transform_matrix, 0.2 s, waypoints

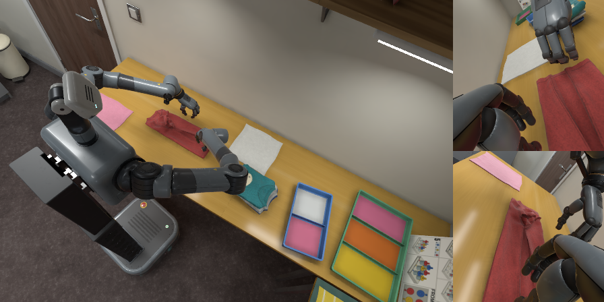R 510 -98 912, 0 0 -100, 21 98 0, 32, tips 17 23 124, 26 71 125, 6 71 125, -15 71 121. L 595 83 928, -2 2 -100, -48 88 3, 25, tips 17 -29 123, 26 -69 124, 6 -72 124, -15 -72 121. Base. Camera -64 -559 2115, 45 24 -86, 63 -77 11
right matrix: -0.978 0.208 0.005 0.510 0.208 0.978 -0.001 -0.098 -0.005 0.000 -1.000 0.912; gripper: 0.032; thumb: 0.017 0.023 0.124; index: 0.026 0.071 0.125; middle: 0.006 0.071 0.125; ring: -0.015 0.071 0.121
left matrix: -0.877 -0.480 -0.017 0.595 -0.480 0.877 0.024 0.083 0.003 0.029 -1.000 0.928; gripper: 0.025; thumb: 0.017 -0.029 0.123; index: 0.026 -0.069 0.124; middle: 0.006 -0.072 0.124; ring: -0.015 -0.072 0.121
base: 0.000 0.000 0.000

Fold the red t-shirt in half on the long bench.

right matrix: -0.998 0.070 -0.004 0.505 0.070 0.998 -0.004 -0.097 0.003 -0.004 -1.000 0.907; gripper: 0.031; ring: -0.015 0.070 0.121
left matrix: -0.919 -0.394 -0.001 0.603 -0.394 0.919 0.011 0.039 -0.003 0.011 -1.000 0.924; gripper: 0.031; thumb: 0.017 -0.023 0.124; index: 0.026 -0.070 0.125; middle: 0.006 -0.071 0.124; ring: -0.015 -0.071 0.121
